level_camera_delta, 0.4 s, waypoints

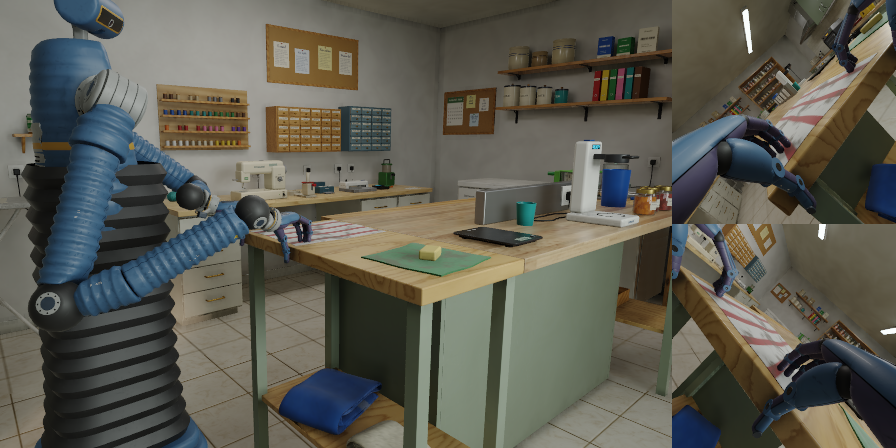R -122 309 1328, 26 86 43, 44 -50 74, 76, tips 15 -3 142, 23 88 143, 6 88 142, -11 87 137. L -278 308 1527, 48 87 16, -82 50 -28, 75, tips 15 3 142, 23 -86 142, 6 -87 142, -10 -87 137. Camera 1210, 0 17 98, 100 0 0

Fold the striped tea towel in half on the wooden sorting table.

R518503468499501501496t500499500i499496500m500494500r500500500 L518503468500500501497t500501500i500503500m500503501r500499500
